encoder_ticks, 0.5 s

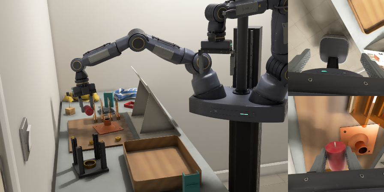R joints 43 50 -30 46 23 78 -115, 412 -661 114, 9 19 -98, -78 63 4, 39. L joints -37 32 0 75 -16 86 39, 446 2 354, 0 0 -100, 0 -100 0, 110. Torso joints 593. Base. Camera 1810 391 700, -85 -44 -30, -45 89 -6
2534,2617,1707,2568,2314,2932,735,39,1631,2409,2044,2898,1867,3026,2494,110,593,0,0,2048

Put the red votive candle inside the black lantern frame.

2531,2616,1706,2570,2313,2930,738,29,1635,2409,2044,2897,1868,3025,2490,110,593,17,11,2050
